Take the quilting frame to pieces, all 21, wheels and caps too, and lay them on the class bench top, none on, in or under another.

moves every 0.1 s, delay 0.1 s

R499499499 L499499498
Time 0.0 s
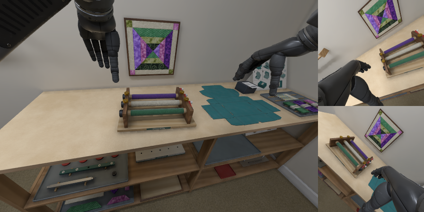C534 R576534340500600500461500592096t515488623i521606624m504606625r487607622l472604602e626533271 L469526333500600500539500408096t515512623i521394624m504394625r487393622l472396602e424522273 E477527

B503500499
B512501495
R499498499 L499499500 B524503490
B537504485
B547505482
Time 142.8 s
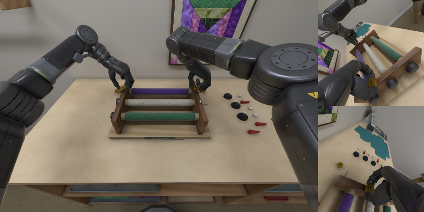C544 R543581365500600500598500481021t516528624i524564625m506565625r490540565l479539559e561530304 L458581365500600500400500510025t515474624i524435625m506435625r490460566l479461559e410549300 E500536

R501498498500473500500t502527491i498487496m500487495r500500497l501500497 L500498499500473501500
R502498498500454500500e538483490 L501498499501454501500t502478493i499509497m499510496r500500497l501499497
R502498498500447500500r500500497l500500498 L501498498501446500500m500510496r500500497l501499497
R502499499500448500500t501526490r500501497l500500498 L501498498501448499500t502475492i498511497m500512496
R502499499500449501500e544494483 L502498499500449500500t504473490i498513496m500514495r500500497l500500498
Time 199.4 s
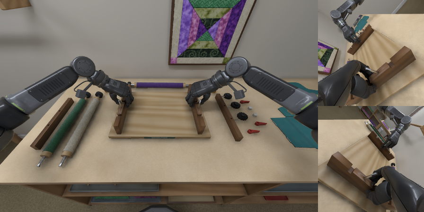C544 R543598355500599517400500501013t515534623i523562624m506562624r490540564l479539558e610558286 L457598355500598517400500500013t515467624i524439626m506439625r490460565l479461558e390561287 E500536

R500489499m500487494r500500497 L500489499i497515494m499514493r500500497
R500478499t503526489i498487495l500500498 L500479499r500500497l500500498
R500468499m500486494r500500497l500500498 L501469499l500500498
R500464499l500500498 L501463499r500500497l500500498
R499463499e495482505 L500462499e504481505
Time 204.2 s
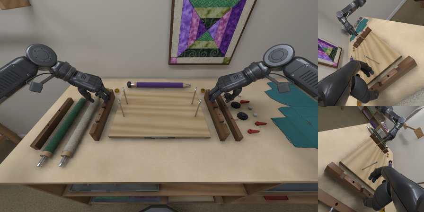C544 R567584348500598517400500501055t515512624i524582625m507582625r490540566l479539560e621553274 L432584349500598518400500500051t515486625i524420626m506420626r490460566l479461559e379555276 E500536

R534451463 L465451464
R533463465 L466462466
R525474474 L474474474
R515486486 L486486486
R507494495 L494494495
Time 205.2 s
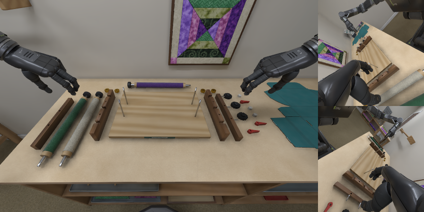C544 R584560332500599517400500501070t515504624i524589625m507589625r490540566l479539560e628546262 L416560333500598517400500500070t515496625i524411626m506411626r490460566l479461559e371548264 E500536

hold
hold
hold
hold
hold
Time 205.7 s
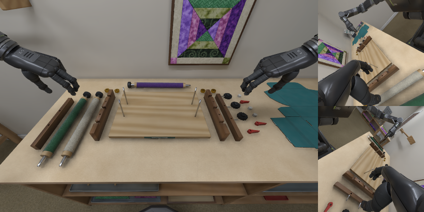C544 R584560332500599517400500501070t515504624i524589625m507589625r490540566l479539560e628546262 L416560333500598517400500500070t515496625i524411626m506411626r490460566l479461559e371548264 E500536

hold
hold
hold
hold
hold
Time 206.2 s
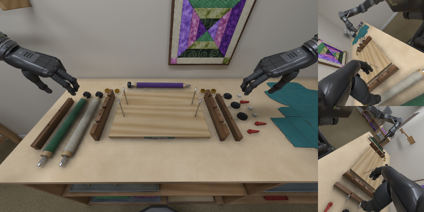C544 R584560332500599517400500501070t515504624i524589625m507589625r490540566l479539560e628546262 L416560333500598517400500500070t515496625i524411626m506411626r490460566l479461559e371548264 E500536

done
